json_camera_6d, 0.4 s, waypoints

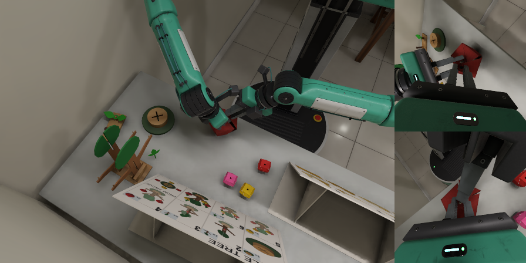R 87 -48 921, 42 16 89, 52 77 -38, 16. L 111 -57 893, -64 29 71, 77 36 53, 15. Base. Camera 888, 1 -45 -89
{"right": {"position": [0.087, -0.048, 0.921], "rotation": [0.745, -0.622, -0.240, 0.517, 0.766, -0.382], "gripper": 0.016}, "left": {"position": [0.111, -0.057, 0.893], "rotation": [0.099, -0.886, 0.454, 0.766, 0.359, 0.534], "gripper": 0.015}, "base": [0.000, 0.000, 0.000]}

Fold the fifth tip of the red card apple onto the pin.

{"right": {"position": [0.078, -0.049, 0.907], "rotation": [0.740, -0.629, -0.239, 0.525, 0.762, -0.380], "gripper": 0.022}, "left": {"position": [0.108, -0.057, 0.894], "rotation": [0.099, -0.887, 0.451, 0.789, 0.346, 0.508], "gripper": 0.015}, "base": [0.000, 0.000, 0.000]}
